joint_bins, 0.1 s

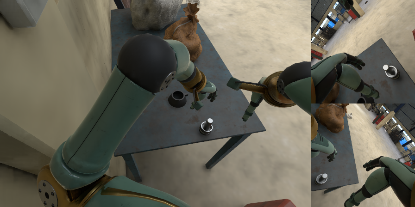R joints 160 -16 21 90 -18 -33 39, 454 -24 1056, 0 0 -100, 100 0 0, 81, tips 13 -10 103, 18 89 104, 3 89 105. L joints 141 -12 -3 99 -103 22 92, 474 98 943, -1 1 -100, -89 46 1, 65, tips 13 -1 106, 20 -79 106, 5 -78 105. Torso joints 665. Camera 116 43 1395, 47 33 -82, 58 -82 0

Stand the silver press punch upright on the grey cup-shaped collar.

128 128 128 128 128 128 128 255 128 128 128 128 128 128 128 128 128 117 125 133 119 132 123 125 208 128 134 127 128 126 127 128 124 128 128
